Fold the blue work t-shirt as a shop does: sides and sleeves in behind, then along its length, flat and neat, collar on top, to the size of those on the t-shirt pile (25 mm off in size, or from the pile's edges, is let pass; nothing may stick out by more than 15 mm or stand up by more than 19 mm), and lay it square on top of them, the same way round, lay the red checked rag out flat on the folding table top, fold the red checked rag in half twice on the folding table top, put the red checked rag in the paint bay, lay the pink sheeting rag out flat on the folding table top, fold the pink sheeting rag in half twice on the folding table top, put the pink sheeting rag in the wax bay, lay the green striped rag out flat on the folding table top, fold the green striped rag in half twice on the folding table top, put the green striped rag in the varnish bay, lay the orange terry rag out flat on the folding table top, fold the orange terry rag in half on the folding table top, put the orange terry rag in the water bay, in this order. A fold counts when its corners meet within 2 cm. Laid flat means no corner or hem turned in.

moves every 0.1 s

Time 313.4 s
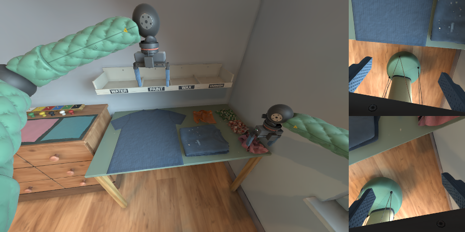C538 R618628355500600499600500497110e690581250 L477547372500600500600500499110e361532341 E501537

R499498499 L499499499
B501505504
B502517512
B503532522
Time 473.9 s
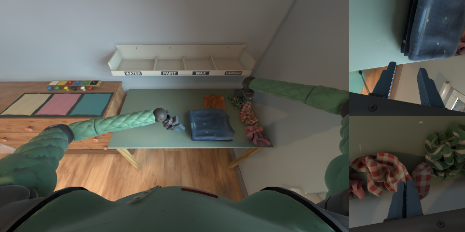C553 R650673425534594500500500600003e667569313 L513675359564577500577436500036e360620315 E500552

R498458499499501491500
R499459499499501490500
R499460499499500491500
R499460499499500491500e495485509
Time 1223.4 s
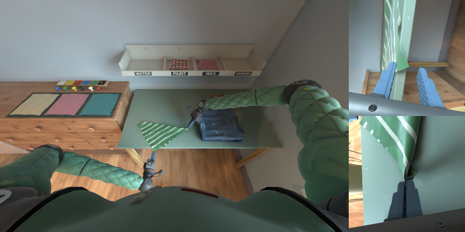C552 R529700381452579461490539592002e635578343 L462712330510528595491596473035e352630294 E500552

L501498513
L501499513e502496510
L501499513e503496511
L501499513
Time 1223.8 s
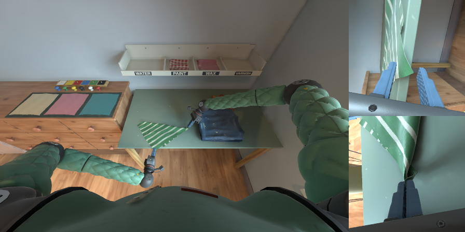C552 R529700381452579461490539592002e635577342 L462712336510528595490596473035e352629297 E500552

L500498512501500500493
L500498507
L500497502500500500485
hold
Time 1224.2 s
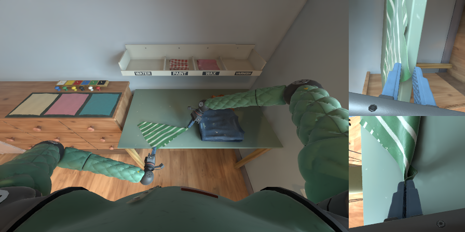C553 R529700381452579461490539592002e635577342 L462711339510528596491596473020e352628297 E500552

L500497499500500500493
L501496499
L500496500500500500493
L500496501500500500493
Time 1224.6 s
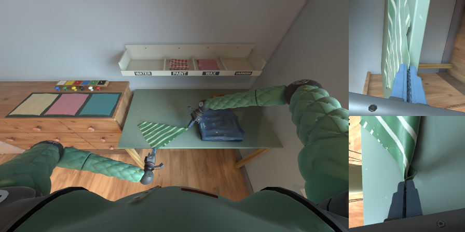C552 R529700381452579461490539592002e635577342 L462710339510528596491596473003e352627298 E500552

L500496501
L501496500500500500495
L500497500
L500498500
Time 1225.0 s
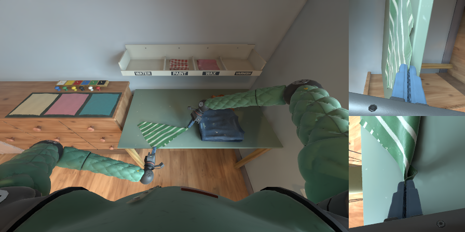C553 R529700381452579461490539592002e635577342 L463709339510528596491596473002e351627298 E500552

L500498499
hold
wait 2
L500498500
hold
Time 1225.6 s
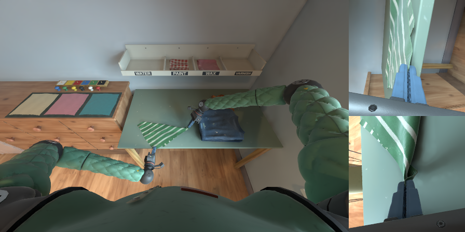C552 R529700381452579461490539592002e635577342 L463708340510528596491596473002e351627298 E500552

hold
hold
R499495500499506498500 L500494501497501498500
R498491501498512496500e498491504 L500488504494502496500e491484506
R497488502498514495500 L499486505493502496500e488480507
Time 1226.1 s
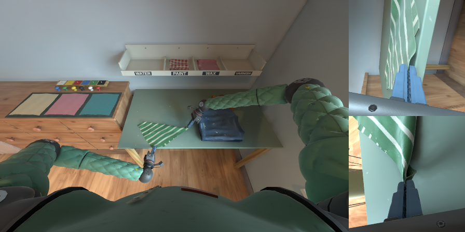C553 R528698381451580465500541591002e636575343 L462706340512532594493595469002e349624298 E500552

R497488502498513496500 L499486506492503496500e488480506
R498489502498513496500 L498485506492503495500e487480505
R499487503497514496500 L499484508492502495500
R499486504497514496500e502493500 L499484508492502496500
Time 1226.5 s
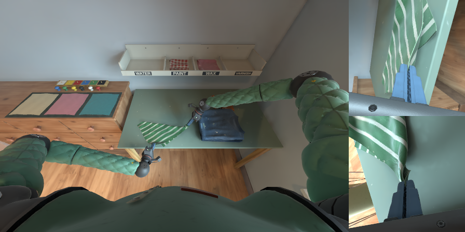C553 R528693383449582472521543588002e637567344 L462700344518542589498591458002e343615300 E500552

R499486503497514496500e502498499 L499484509493503496500
R499486503497514496500e500495501 L498484510493503497500
R499485504496515496500 L498483511493503498500
R498484504495515497500 L497481513493502498500
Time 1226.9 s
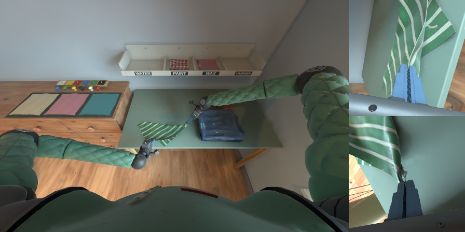C553 R527688385449583479542546578002e638562343 L461694348523550583500586448002e338606301 E500552

R498483506495515497500e500492501 L497480514493502498500
R499483505495515497500e501495500 L497480514493503498500
R500482506495515496500e500492501 L496479515492503498500
R501482505495515496500e501493500 L497478515492503498500
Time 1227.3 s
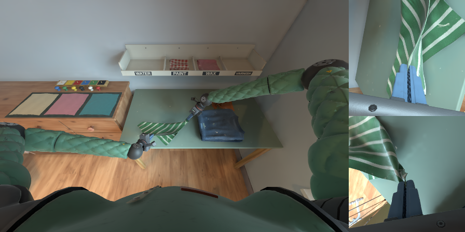C553 R526681388449585484561549563002e640556343 L460685355528558576501579439002e333595302 E500552

R501482504495515497500e503498498 L496478516493503498500
R501482505495516497500e504500497 L497479516493503498500
R500483504495515497500e503498498 L497481515493503498500
R499482504495515498500e499495501 L497481514493502498500
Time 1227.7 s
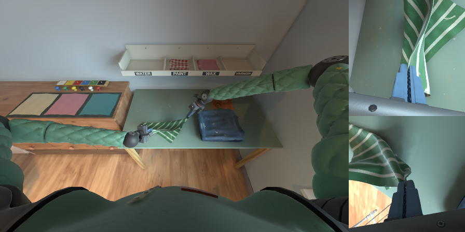C553 R527674391450586489576549543002e642553342 L458677362533565568500572431002e329584304 E500552

R499482505494516498500 L497481514494502498500
R500482506494516499500 L497481515494502499500
R500484505493515499500 L497482515494502499500
R501484505493515499500e500499500 L497482515494501498500
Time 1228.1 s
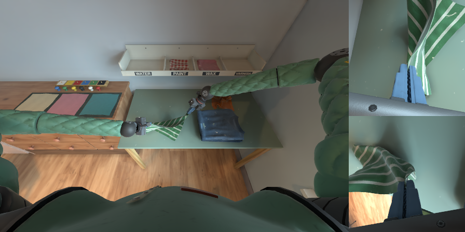C553 R526667394450586493584551518002e642547342 L456669369537570561500566425002e328574306 E500552

R501483505493516500500e504503497 L497482514494501498500
R501483506493516500500e502500499 L498482513494502498500
R500483506493516500500 L499482514494502499500
R499482506494515499500 L498483514494501499500
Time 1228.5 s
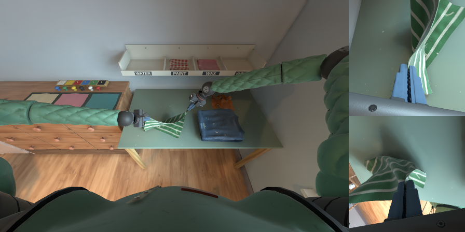C553 R526660397449586496586551492002e644543341 L455662376540574554500558419002e327563308 E500552

R500483506494515499500e497497502 L497484514494501498500
R500483506493516499500e502504498 L497483515494502498500e507470515
R501485504493515500500 L498483513494502499500e511470518
R501489502496509500500 L500488508e509481514
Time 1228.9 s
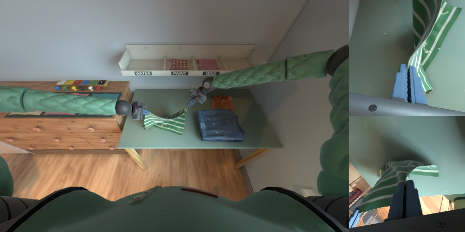C553 R527653400449586499582548467002e645540339 L454655382543578546500551414002e329551311 E500552

L501496501499500500500e505494508
hold
R500499499
hold
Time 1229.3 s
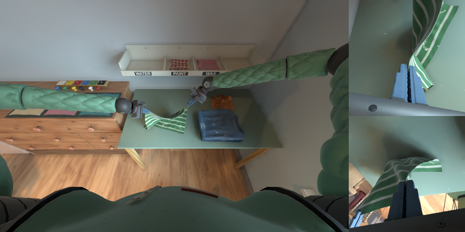C553 R527653400449586499581547465002e645539340 L453654383543578545500550414002e329551312 E500552

hold
hold
hold
R501489504497507500500 L500489508497500499500
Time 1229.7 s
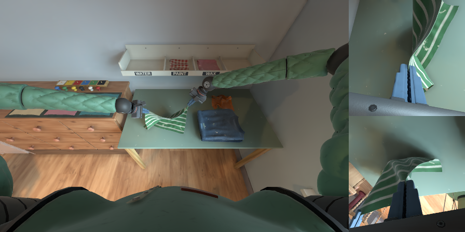C553 R527653400449586499581547465002e645539340 L453654383543578545500550414002e329551312 E500552

R500479509494514501500e496501503 L499479518495500499500e510476515
R500475512493516501500e495491503 L499476522494501499500e510480514
R501478511493516501500e493488504 L500477521493501499500e507488511
R500478511493517501500e493489504 L499478519493501498500
